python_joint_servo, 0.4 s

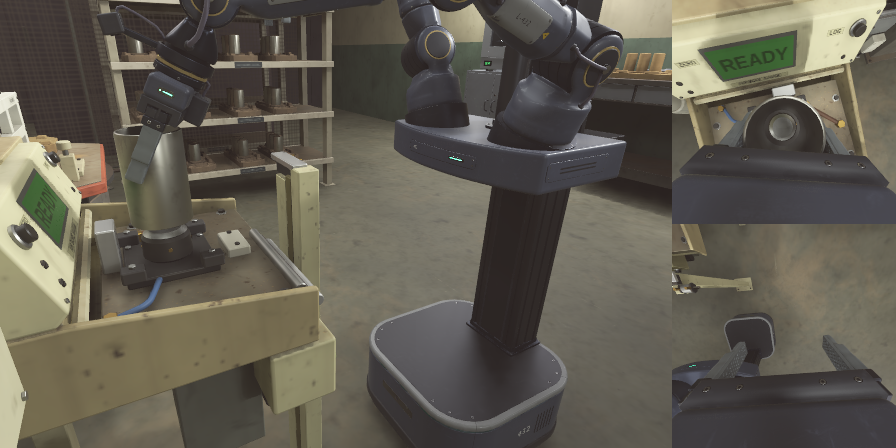R joints 13 5 2 83 -20 88 -11, 400 -385 1149, 0 0 -100, 0 -100 0, 110. L joints -5 71 11 33 -28 53 -4, 780 104 936, 44 -14 -88, -31 -95 0, 83. Torso joints 522. Camera 811 698 1074, -44 -81 -38, -88 47 1
right.servo_j([0.234, 0.093, 0.036, 1.448, -0.346, 1.530, -0.196])
right.gripper.move(0.110)
left.servo_j([-0.084, 1.243, 0.184, 0.569, -0.492, 0.927, -0.076])
left.gripper.move(0.083)
torso.move(0.522)

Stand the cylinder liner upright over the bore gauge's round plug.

right.servo_j([0.234, 0.092, 0.036, 1.450, -0.346, 1.529, -0.196])
left.servo_j([-0.081, 1.251, 0.180, 0.582, -0.493, 0.906, -0.071])
left.gripper.move(0.073)
